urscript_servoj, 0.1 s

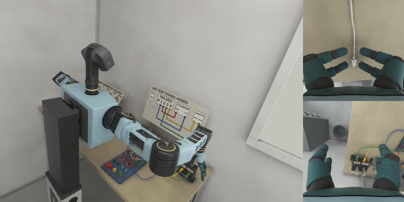R joints 66 108 -71 112 -85 84 83, 324 -507 218, 0 0 -100, -21 98 0, 112, tips 19 -66 131, 19 66 131, -19 66 131, -19 -66 131. L joints 83 86 -131 138 50 -61 145, 243 287 28, 0 0 -100, -14 -99 0, 22, tips 19 19 109, 19 -19 109, -19 -19 109, -19 19 109. Torso joints 829. Base. Camera -380 -732 856, 72 57 -39, 66 -73 15
servoj([1.1603, 1.8859, -1.2430, 1.9572, -1.4775, 1.4671, 1.4461]) # right
rq_move(0) # right
set_thumb([0.019, -0.066, 0.131]) # right
set_index([0.019, 0.066, 0.131]) # right
set_middle([-0.019, 0.066, 0.131]) # right
set_ring([-0.019, -0.066, 0.131]) # right
servoj([1.4486, 1.4981, -2.2929, 2.4152, 0.8674, -1.0574, 2.5393]) # left
rq_move(204) # left
set_thumb([0.019, 0.019, 0.109]) # left
set_index([0.019, -0.019, 0.109]) # left
set_middle([-0.019, -0.019, 0.109]) # left
set_ring([-0.019, 0.019, 0.109]) # left
set_torso([0.829])
set_base([0.000, 0.000, 0.0000])

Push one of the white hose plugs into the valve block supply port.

servoj([1.1596, 1.8848, -1.2426, 1.9559, -1.4772, 1.4688, 1.4463]) # right
rq_move(1) # right
servoj([1.4384, 1.4829, -2.2989, 2.4062, 0.8540, -1.0458, 2.5552]) # left
rq_move(203) # left
set_thumb([0.019, 0.020, 0.109]) # left
set_ring([-0.019, 0.020, 0.109]) # left
set_base([0.000, 0.000, -0.0001])
